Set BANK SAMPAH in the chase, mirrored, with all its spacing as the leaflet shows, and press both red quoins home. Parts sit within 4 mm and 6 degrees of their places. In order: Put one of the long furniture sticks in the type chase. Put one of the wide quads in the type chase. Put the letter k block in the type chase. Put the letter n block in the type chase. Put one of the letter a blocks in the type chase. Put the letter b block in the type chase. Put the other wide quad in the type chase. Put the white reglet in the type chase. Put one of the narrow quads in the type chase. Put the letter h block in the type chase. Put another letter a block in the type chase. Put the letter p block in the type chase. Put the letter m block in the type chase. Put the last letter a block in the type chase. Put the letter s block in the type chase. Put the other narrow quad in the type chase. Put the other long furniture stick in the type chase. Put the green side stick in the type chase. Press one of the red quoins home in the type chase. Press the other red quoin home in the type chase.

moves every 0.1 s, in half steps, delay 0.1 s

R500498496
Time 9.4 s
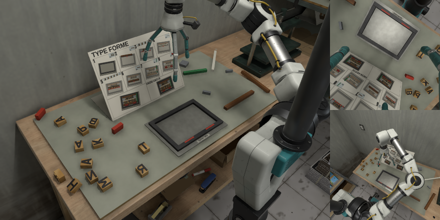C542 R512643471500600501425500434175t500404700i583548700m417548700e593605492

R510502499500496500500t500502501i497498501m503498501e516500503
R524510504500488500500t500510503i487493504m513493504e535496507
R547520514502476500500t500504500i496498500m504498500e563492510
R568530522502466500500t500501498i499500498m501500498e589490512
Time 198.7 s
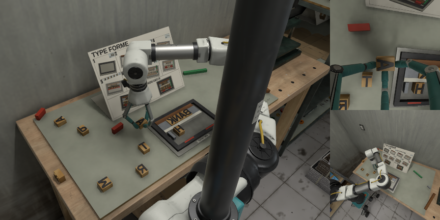C542 R493695441508599509595489529027t500473699i525515699m497501698e572617446

R551496511502456498500
R549498509502456498500
R549498509502456498500
R549498509502454498500
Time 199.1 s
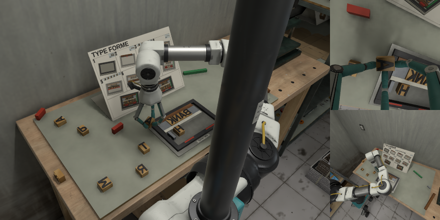C542 R502695444507599512584488552027t500473699i525515699m497501698e583618444

R551498511502454498500
R551498511502454498500
R553496511504456498500
R551496509504456498500
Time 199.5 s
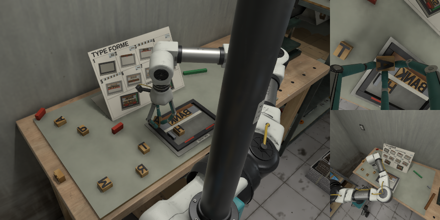C542 R510695446504599515567487573027t500473699i525515699m497501698e593621441

R551496511504456500500
R541498508502462500500
R526498504
hold
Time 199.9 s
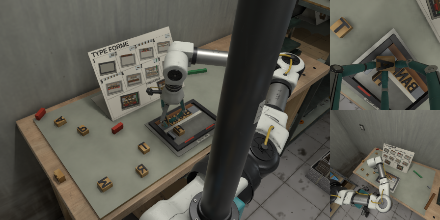C542 R518695449500599517548485586027t500473699i525515699m497501698e605624436

hold
hold
hold
R518498502502484500500
R533498507502470500500
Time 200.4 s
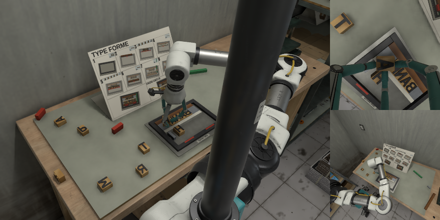C542 R519695449500599517546485587027t500473699i525515699m497501698e606624435

R549498509504458500500
R553496509504456500500
R551496509504454500500
R551496511502456500500
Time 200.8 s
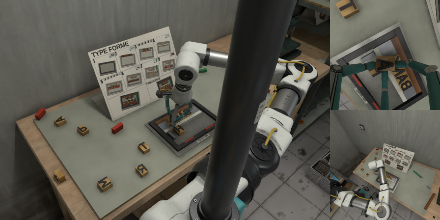C542 R525695451496598518528484595027t500473699i525515699m497501698e615627429

R551498511502456500500
R551498511502456500500
R545500510502460502500
R539502510502464502500
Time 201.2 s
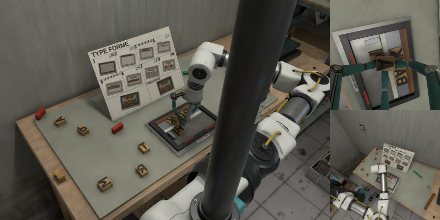C542 R533695453491598518503483598027t500473699i525515699m497501698e625631421

R528508507502474500500
R518514504502484500500
R510512501
hold
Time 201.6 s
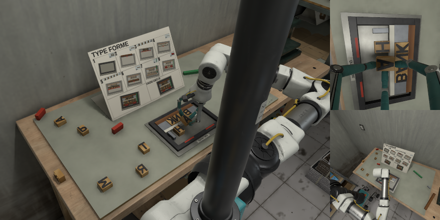C542 R538696455487598517487482597027t500473699i525515699m497501698e631634415

R500500498
hold
hold
R500502496500498502500
R503506494497498506500
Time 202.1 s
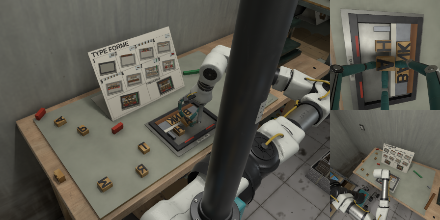C542 R539698455487598517486481597027t500473699i525515699m497501698e632634414

R505512494497498510500
R505518494497500510500
R505522494497500508500
R503524494
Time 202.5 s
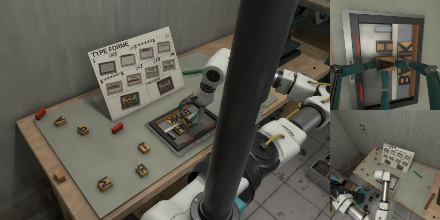C542 R539700455482597515486482597027t500473699i525515699m497501698e634635411

R500522496
R498516496
R496512496
R495508493
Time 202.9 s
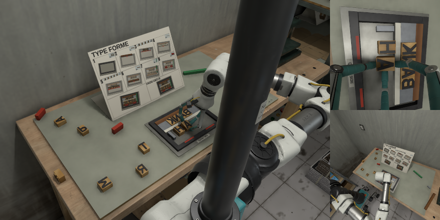C542 R539704455481597514486483598027t500473699i525515699m497501698e635636410

R493504491
R491500491
R489498489
R487498489
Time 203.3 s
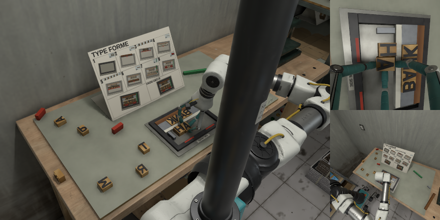C542 R538705454481597514486483598027t500473699i525515699m497501698e635636411

R487498489
R487498489
R489498487
R489496487
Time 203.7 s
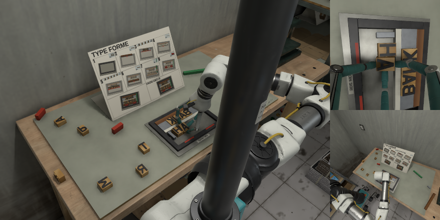C542 R536705452481597514486483598027t500473699i525515699m497501698e633635412

R489496487
R487496489
R487498489
R487498489
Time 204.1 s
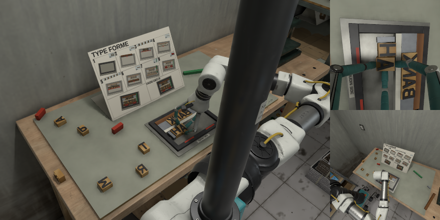C542 R534705451481597514486483597027t500473699i525515699m497501698e633635413

R491498489
R491498491
R493498493
hold
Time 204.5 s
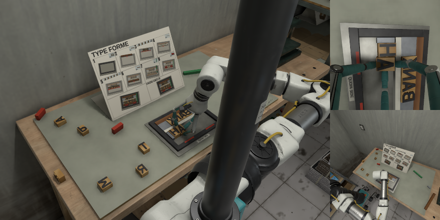C542 R533705450481597514486483598027t500473699i525515699m497501698e632634414

R496498496
Rt500506499i494494499m503497498
Rt500507499i493494499m504496498
Ri493493498m505496497
Rt500507498
hold
Rt500503499i497496499m502498499
Rt500500501i500500501m500500501
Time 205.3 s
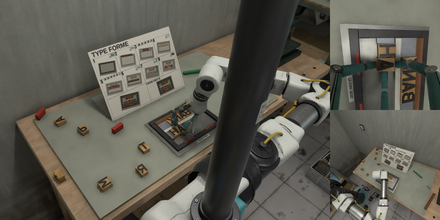C542 R533705449481597514486483597026t500474699i524515699m497501698e631634415

Rt500499500i501501500m499501500
Rt500499500i502501500m499501500
Rt500498500m498501500
Rt500497500i503501500m498501500
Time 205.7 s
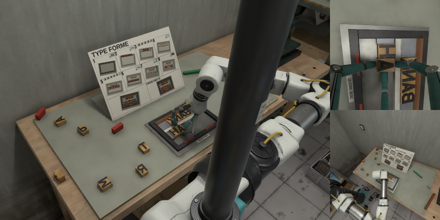C542 R532706449481597514486483597031t500471699i526517699m495503698e631634415

Rt500492500i508504500m489507500
Rt500492500i508503500m483510501
Rt500497500i504501500m481511501
Rt500501500i500499500m487507501
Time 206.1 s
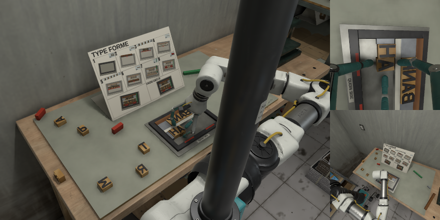C542 R532706449481597514486483598052t500463699i533519699m481511699e631634415

Rt500503500
Rt500503500
Ri498499500m499501500
Ri497498500
Ri497498500
hold
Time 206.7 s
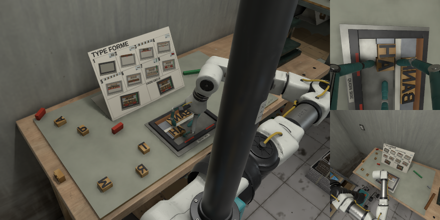C542 R532706449481597514486483598055t500467700i531517699m471517700e631634415

R500496496
R500480496
R496462496500502500500
R477444492498506500500
R453440486496508498500t500499500
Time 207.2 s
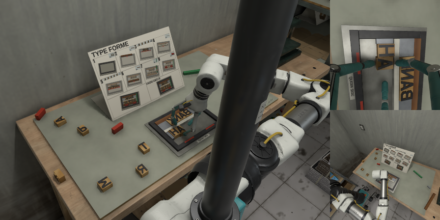C542 R532702449481597514486483598054t500467700i529517699m471517700e631634415

R423452481495512493500
R404472475495516491500t500499500i501501500m499501500
R392486472493518491500
R390492470493520491500t500499500m499501500
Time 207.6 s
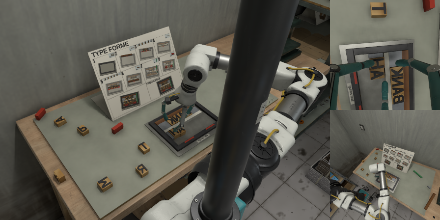C542 R520695446485598513493486599056t500466699i530517699m470517700e621630425

R391494468493520493500
R388494469493520493500t500499500m499500500
R388494471493520493500i501500500
R388494471493520493500t500499500i501501500m499501500
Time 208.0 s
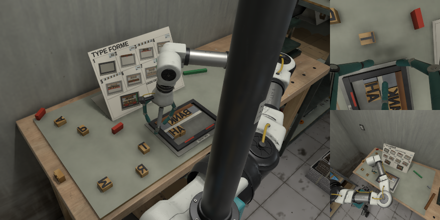C542 R502695442491599509504491600058t500465699i530518699m470518700e599625439

R388494471493520493500m499501500
R390492472492520495500t500499500i501501500
R390492472492520495500t500499500
R390492472492520495500
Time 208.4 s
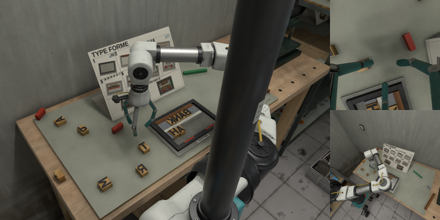C542 R484694437496600505515495599060t500464699i531518699m469518700e576623446

R390494476492522495500
R389496484492524497500t500499500i501500500m499500500
R390498494494528497500
R389498502496530500500
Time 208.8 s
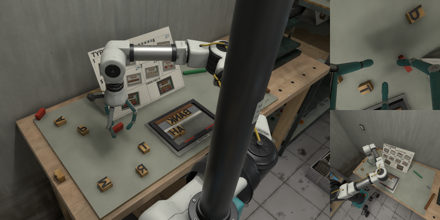C542 R466693434500600501528499596061t500463699i532518699m468518700e555622448

R390500512498534500500
R392500518500536502500
R393502526500540502500
R395502528502540502500
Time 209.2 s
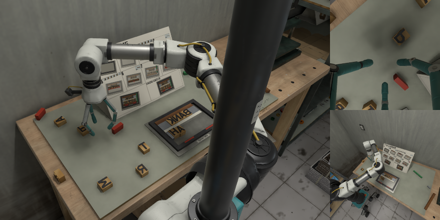C542 R448694436501600499546501589062t500463699i532518699m468518700e537622445

R405502527502536502500
R418502522502530500500
R438502518502524500500
R453502512502518502500
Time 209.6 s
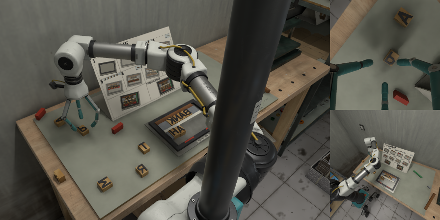C542 R432695440501600498563501577062t500463699i532518699m468518700e521623441

R473500508502510502500
hold
hold
R498496496
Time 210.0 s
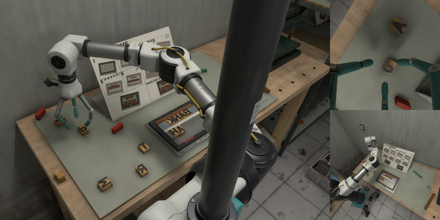C542 R427695442500600499568501573062t500463699i532518699m468518700e516624438

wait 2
R502508496
R502520498502500500500
R504536498
R504546498
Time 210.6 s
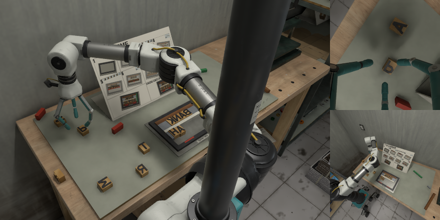C542 R427696442500600499568501573062t500463699i532518699m468518700e516624438

R504548498
R502546498
R502534498
R500524498
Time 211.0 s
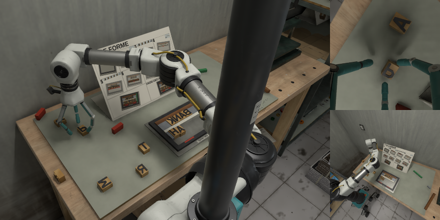C542 R428704442500600500568500573062t500463699i532518699m468518700e516628439

R500514496
hold
hold
hold
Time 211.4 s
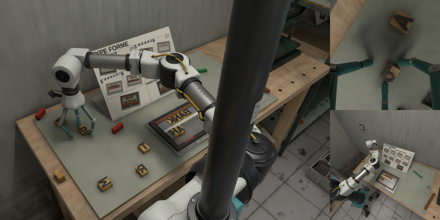C542 R428708442500600500568500573062t500463699i532518699m468518700e516630439

hold
Rt500505500i496498500m505498500
hold
Rt500505500i496498500m505497500
Rt500505500i496498500m505497500
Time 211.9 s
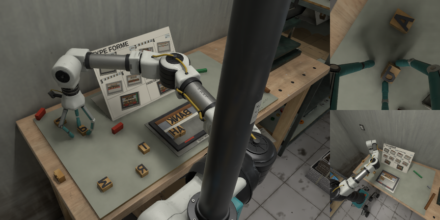C542 R428708442500600500568500573053t500467699i529517699m472516700e516630439

Rt500505500i496498500m505497500
Rt500505500i496498500m505497500
Rt500505500i500499500m501500500
Rt500505500i500501500
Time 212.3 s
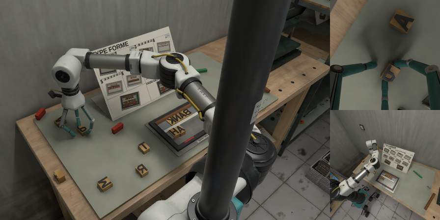C542 R428708442500600500568500573043t500474699i526515700m476513700e516630439

Rt500505500i500501500
Rt500505500
Rt500505500
Rt500505500
